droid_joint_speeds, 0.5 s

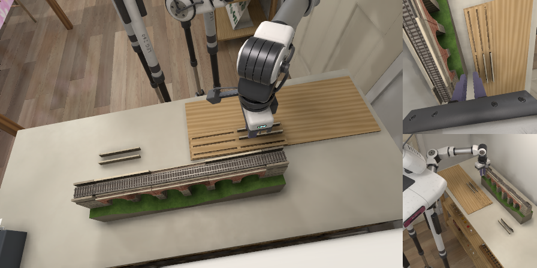R joints -40 106 81 99 73 95 53, 731 -99 172, 1 0 -100, -91 40 -1, 15. Torso joints 580. Base. Camera 932 -302 670, -46 16 -87, 52 85 -12

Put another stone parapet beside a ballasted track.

[-0.37, -0.22, 0.20, 0.38, 0.26, -0.21, 0.09, 0.86, 0.000, 0.000, 0.000, 0.000]
